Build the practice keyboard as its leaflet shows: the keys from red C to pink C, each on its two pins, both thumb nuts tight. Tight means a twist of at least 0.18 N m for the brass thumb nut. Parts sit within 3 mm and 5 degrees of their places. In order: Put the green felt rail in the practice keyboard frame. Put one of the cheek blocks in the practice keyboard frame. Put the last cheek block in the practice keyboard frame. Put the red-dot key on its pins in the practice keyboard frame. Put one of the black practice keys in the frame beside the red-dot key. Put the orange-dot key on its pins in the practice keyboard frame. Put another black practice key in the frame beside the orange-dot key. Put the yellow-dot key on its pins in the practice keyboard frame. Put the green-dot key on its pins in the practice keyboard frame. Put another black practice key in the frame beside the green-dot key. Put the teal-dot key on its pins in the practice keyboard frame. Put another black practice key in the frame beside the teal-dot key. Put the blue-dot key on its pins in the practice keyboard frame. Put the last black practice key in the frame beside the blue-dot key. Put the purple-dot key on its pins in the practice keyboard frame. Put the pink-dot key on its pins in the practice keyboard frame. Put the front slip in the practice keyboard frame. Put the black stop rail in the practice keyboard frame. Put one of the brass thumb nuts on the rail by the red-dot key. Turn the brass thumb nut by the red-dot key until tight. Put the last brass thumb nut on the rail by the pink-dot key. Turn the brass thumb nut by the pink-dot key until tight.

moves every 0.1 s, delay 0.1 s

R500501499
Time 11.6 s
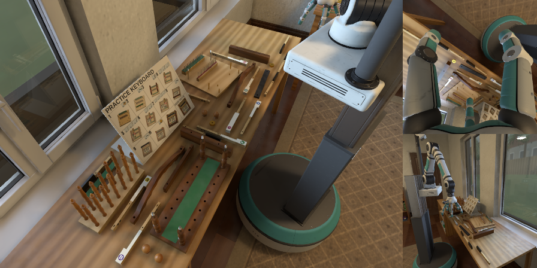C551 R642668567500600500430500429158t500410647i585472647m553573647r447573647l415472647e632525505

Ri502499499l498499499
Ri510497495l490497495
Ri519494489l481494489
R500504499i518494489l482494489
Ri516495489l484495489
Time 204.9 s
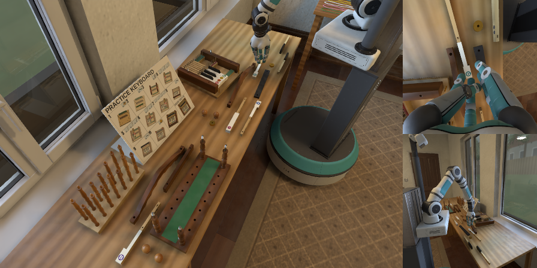C551 R584726575519598504482507402035t500526630i525497655m514521656r488522655l479500654e630580569

R507501515500546505500
R508502515501546505500
R508502515502546504500
R508503515503546504500
R508504516504545504500
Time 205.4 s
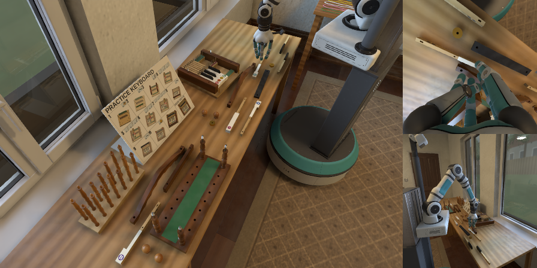C551 R587726582509599494413504451035t500526630i525497655m514521656r488522655l479500654e634578576

R509505517504545503500
R509505517504544502500
R509506517504539501500
R508508516504533501500
R507511513502523501500
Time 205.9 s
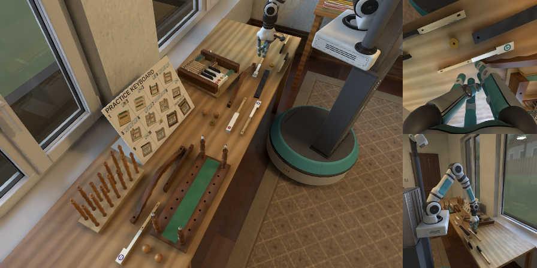C551 R591729592501600498404501527035t500526630i525497655m514521656r488522655l479500654e636577580

R505512509501513500500
R503508505501505500500
hold
hold
R501500500500500500500
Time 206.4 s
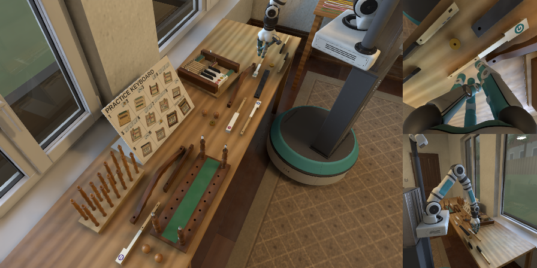C551 R592733595500600500410500543035t500526630i525497655m514521656r488522655l479500654e634579582

R501501500t500499501i501500500r499500500
Rt500485512i512495502m506508501r493508501l481493503
Rt500454525i545483499m518524501r480525501l448480499
Rt500424524i568474487m531541496r470538497l426471487
Rt500405506i571473475m530540492r467542491l425470475
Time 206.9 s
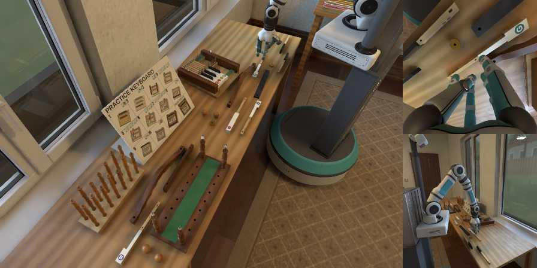C551 R592733595500600500410500543061t500484654i561483656m529540657r472542657l441485657e634579582

Rl450480476
Rt500463492i524491484m513518492r486518492
Rt500484494i512496490
Ri507498494
R501500501t500498498m501501499r499500499l491497492
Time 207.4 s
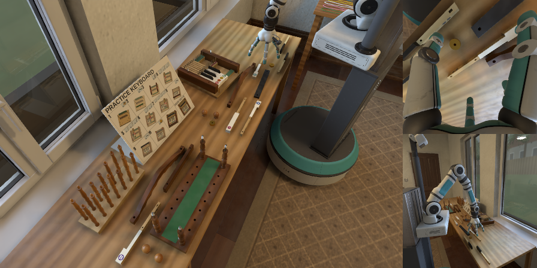C551 R592733595500600500410500543158t500413648i609465632m551571647r448572647l396467637e634579582

R501500506500498500500t500504499m498497500r502496500
R501500510500496500500t500508500m496494500r504493500
R501501508t500510500m494492500r506492500
Rt500510499m494492499r506492499
Rt500507499m494492499r506492499
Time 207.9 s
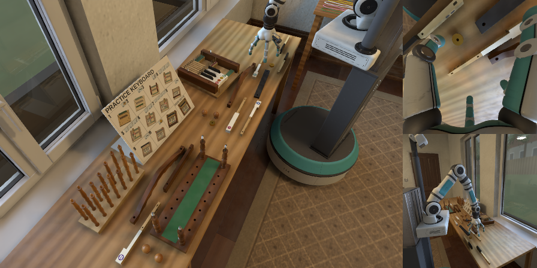C551 R592733598501600500408501540143t500421647i612464629m547564647r453564647l389464631e634579584

Rt500505500m494492500r506491500l498499498
Rt500505500m494492500r507491500
Rt500506500m493491500r507491500
Rt500507500m493491500r507491500
Rt500508500m493491500r507491500
